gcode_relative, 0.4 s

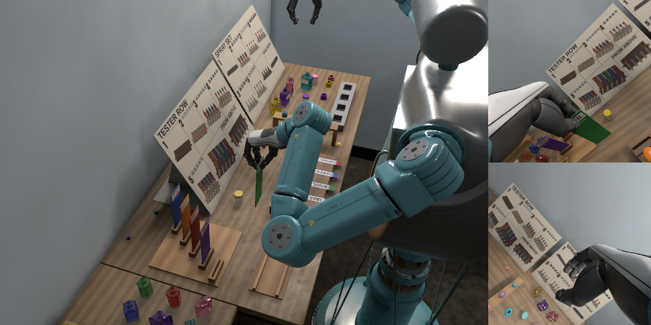R 465 -401 398, 0 0 -100, 98 18 0, 36, tips 14 22 125, 24 73 126, 6 72 126. L 433 95 224, 11 0 -99, -99 -3 -11, 0, tips 15 -38 124, 24 -50 126, 6 -51 125. Base. Camera 148 934 1030, 27 -69 -67, -93 -36 0

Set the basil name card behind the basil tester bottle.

T1 G91 G1 X0.0 Y0.0 Z0.0 A0.0 B0.0 C0.0 S35.7
T2 G91 G1 X-16.4 Y-91.5 Z6.2 A-0.1 B0.5 C-0.4 S0.0
